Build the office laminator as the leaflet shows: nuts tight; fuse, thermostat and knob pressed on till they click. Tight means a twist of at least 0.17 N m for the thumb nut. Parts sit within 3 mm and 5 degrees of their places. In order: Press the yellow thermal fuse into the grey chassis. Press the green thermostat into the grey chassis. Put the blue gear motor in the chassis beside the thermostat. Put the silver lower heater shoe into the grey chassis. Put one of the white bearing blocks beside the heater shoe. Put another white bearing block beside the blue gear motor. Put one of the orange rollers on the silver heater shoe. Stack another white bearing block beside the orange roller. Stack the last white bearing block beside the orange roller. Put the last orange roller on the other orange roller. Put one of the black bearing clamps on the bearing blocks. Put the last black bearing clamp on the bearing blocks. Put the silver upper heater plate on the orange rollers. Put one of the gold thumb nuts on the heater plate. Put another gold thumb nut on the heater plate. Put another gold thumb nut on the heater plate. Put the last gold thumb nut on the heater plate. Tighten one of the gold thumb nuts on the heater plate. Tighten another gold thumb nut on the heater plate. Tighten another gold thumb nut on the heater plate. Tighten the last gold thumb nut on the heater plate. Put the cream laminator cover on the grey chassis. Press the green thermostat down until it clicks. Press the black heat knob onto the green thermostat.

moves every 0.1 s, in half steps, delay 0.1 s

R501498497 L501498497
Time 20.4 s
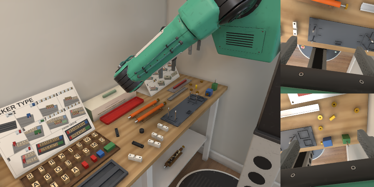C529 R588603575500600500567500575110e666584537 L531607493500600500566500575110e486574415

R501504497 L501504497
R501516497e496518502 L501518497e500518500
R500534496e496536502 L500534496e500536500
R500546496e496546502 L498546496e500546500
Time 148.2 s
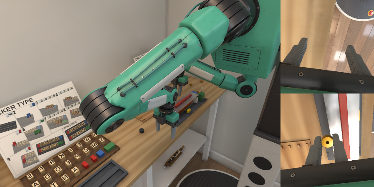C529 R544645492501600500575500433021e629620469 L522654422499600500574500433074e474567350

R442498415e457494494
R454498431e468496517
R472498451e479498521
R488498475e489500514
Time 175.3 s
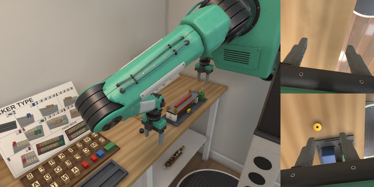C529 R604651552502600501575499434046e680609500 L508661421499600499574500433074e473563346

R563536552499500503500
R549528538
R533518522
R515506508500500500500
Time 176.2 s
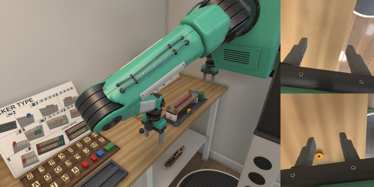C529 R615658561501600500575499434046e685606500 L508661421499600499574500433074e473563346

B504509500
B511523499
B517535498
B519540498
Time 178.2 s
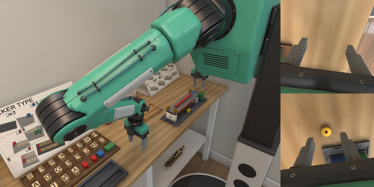C529 R595664552500600500574500433044e665607491 L488661413500600499574500433074e453563339

R500550500
R502538499
R502520499
hold
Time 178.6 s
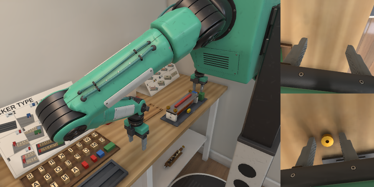C529 R595673552500600500574500433044e663608489 L488661413499600499574500433074e453563339

R502498499
R502498499500500500467
hold
hold
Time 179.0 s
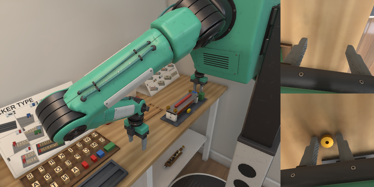C529 R595673552500600500574500433021e663608489 L488661413499600499574500433074e453563339

hold
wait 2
R504472498 L519496517500500500462
R502442495 L538492537
R499420485 L557484555
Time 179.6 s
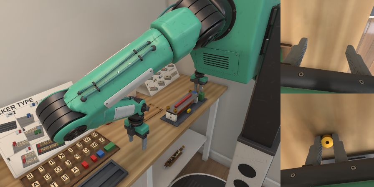C529 R595667552500600500574500433021e664608489 L492660417500600500574500433051e453566343

R494412469e517490503 L568480563
R487410451 L571478570
R481414436 L569476571
R473426420 L570474573
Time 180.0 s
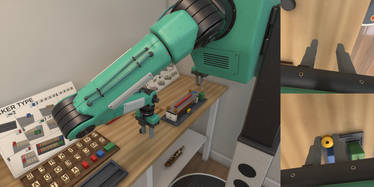C529 R593650545500600500574500433021e667606488 L504657429500600499574500433036e455577358

R467444407 L571474575e518546598
R465476399 L573476574e523542600
R467506398 L575476573502500499500e531540598
R471520416 L576476575e538538597
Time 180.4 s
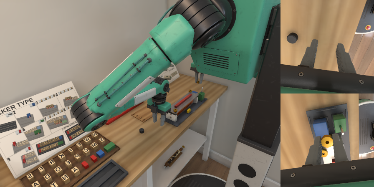C529 R586642525500600500574500433021e665609479 L520651445500600499574500433036e460587379

R479522441 L573476574e541534600
R488514470 L570476573
L565478571
L554480556
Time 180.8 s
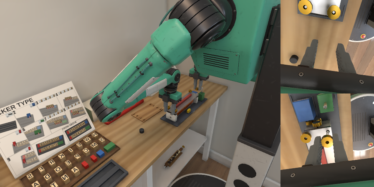C529 R582646515500600500574500433021e664610474 L536646463500600500574500433036e469593400

L539484539
L519490517
hold
L501498497
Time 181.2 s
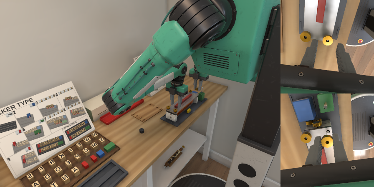C529 R583646515500600500574500433021e664610474 L541644469500600500574500433036e473594406

hold
hold
hold
L498498496
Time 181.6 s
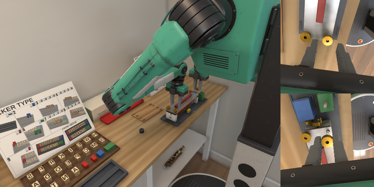C529 R583646515500600500574500433021e664610474 L541644469500600500574500433036e473594406

R500498496
L498500496
hold
hold
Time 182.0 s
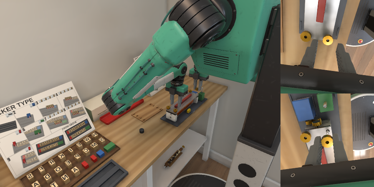C529 R583646515500600500574500433021e664610474 L541644469500600500574500433036e473594406

hold
R502516499
R503532501
R503536501
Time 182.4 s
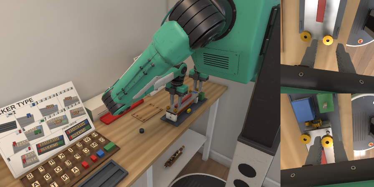C529 R583649515500600500574500433021e664610473 L541644469500600500574500433036e473594406

R502530499
R503518496
hold
hold
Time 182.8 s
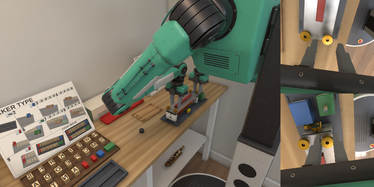C529 R583652515500600500575500433021e665609473 L541644469500600500574500433036e473594406

hold
R502504495
R503496492
hold
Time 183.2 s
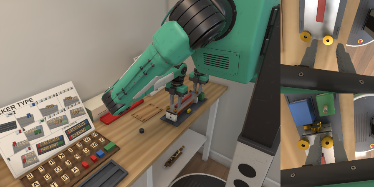C529 R583652515500600500574500433021e665610472 L541644469500600500574500433036e473594406

R502498495
R503506496e504496505
R503514496
hold
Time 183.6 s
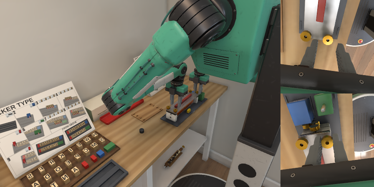C529 R583652515499600501574501433021e666609473 L541644469500600500574500433036e473594406

R503512496
hold
hold
R501498497500500500500
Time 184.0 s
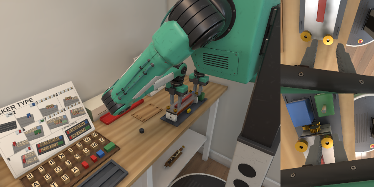C529 R583654515499600500574501433021e666609472 L541644469500600500574500433036e473594406

hold
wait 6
R501498497500500500514
R501498497500500500510
hold
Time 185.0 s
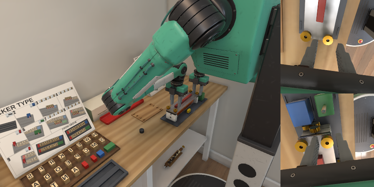C529 R583654515500600500574500433031e666609472 L541644469500600500574500433036e473594406

hold
L501504497
R501500497 L502520495
R502500495 L502536490
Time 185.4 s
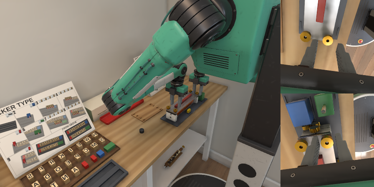C529 R583654515500600500574500433031e666609472 L541646469500600500574500433036e473595406

L500542491
R500498496502490499500 L502538495500490500500
R499498498502454499500 L501522497500452500500
R500498500500418500500 L501506497500416500500
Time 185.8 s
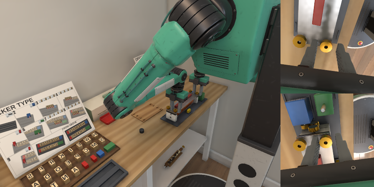C529 R583654514500600501583501444031e668608476 L541653468500600500583500444036e476598402

R502500499499402498500 L501498497500402500500
R501500497499398498500 L501498497500400500500
R501498497500398500500e527454607 L499500498502398499500e552538460
R501498497498398501500 L499500498501398502500
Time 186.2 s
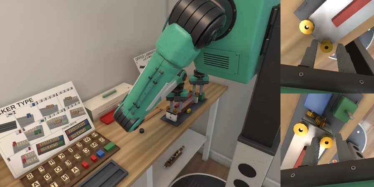C529 R583654514500600501599500515031e674599497 L541654468501600500599499515036e487607393

R501498497498398501500 L499498498501398502500
R499498498499400498500 L501498497500398500500
R498498496500400500500 L501500497500398500500e567530468
R498500496500408500500 L499500498501408502500
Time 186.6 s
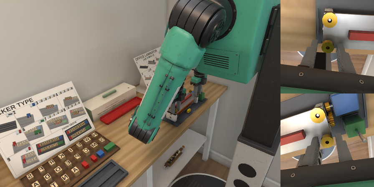C529 R583654514500600501562499578031e675590516 L541654468501600499561500579036e501615385

R501500497500444500500 L499498498501446502500
L500498496501482502500
R501496497498498501500 L499498498
R498496496498500501489 L499500498500500500484
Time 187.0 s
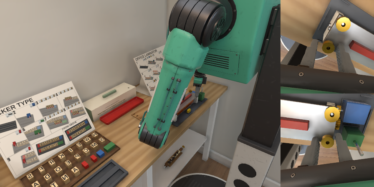C529 R583654514500600500540500591031e675587521 L541653468500600500540500592036e507617383

R499498498
hold
hold
R498500496500512500497 L500498496502512499500
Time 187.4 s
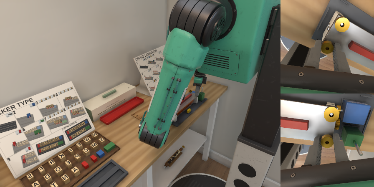C529 R583654515500600500540500591023e675587521 L541654468500600500540500592023e507617384

R500500496500552500497 L500498496500552500497
R500500496500590500500 L500498496500592500500
R500498496500610500500 L498498496500610500500e418464537
R500498496500614500500 L498498496500612500500
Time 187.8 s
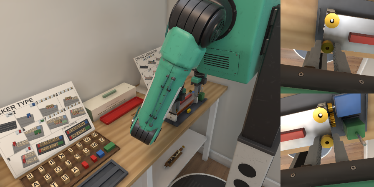C529 R583654514500600500582500557022e676593510 L541654468500600500582500557022e495612388

R500498496500614500500 L498500496500614500500
R501498497500614500500 L501500497500614500500
R501498497500614500500 L501500497500614500500e437450550
R503498496500614500500 L501500497500614500500
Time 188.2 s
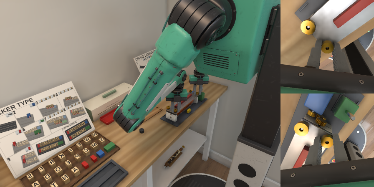C529 R583654514500600500597500477022e672604488 L541654468500600500597500477021e481603397

R503498496501614502500 L501500497500614500500
R503498496501614502500 L503498496500612500500
R505498496500614500500 L503498496501612502500
R505498496500614500500e419526395 L503498496501612502500
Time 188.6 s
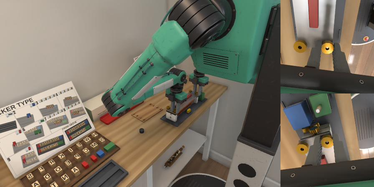C529 R583654515500600501549501413022e660611463 L541654468500600500548500412021e471592407

R505498496500614500500 L505498496500612500500
R505498496500604500500e411512412 L504498494500604500500
R502498495500566500500 L504496494500564500500
R502498495500528500500 L503496492500524500500
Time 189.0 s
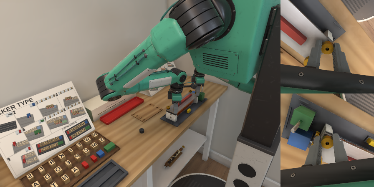C529 R583654515500600501482501402021e644614445 L541654468500600501482501402021e466583416

hold
hold
L501498497500500500500
hold
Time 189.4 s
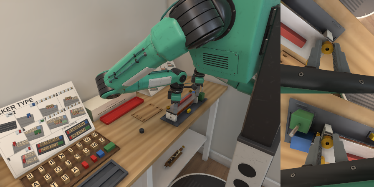C529 R583654515499600501479501402021e643614444 L541654468500600501479501402021e466582416

hold
hold
L501498497500500500500
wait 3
R500498496499454498512 L500498496497452499512
R500500496499406498500e577494583 L502496495497406499500
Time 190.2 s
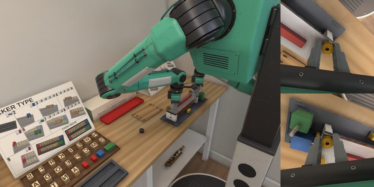C529 R583654515500600501491501400027e646614447 L541654468500600500491500400029e467584415

R501498497499386498500 L503496496500388500500
R504498498500386500500e586480610 L502498499501388502500
R502498499498386501500 L500500500500386500500
R502498499498386501500e568466618 L499500498500386500500
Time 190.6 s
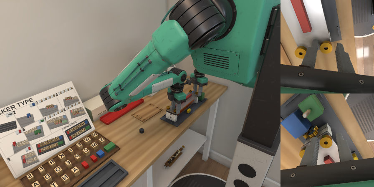C529 R583654514500600501559501420033e664610469 L541653468500600500560500420033e474596404

R499498498500388500500 L498500496501388502500
R501498497500388500500 L500500496501388502500
R501498497497386499500 L501500497500388500500
R501498497497386499500 L502500499500388500500e558540459
